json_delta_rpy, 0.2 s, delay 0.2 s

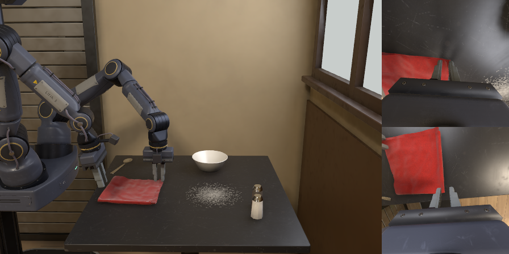R 364 -228 831, 19 8 -98, -6 -99 -9, 20. L 532 -39 759, 0 0 -100, 100 -3 0, 16. Camera 687 -1366 1365, -2 96 -29, 100 2 -1

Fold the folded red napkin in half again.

{"left": {"grip": 0.00}}
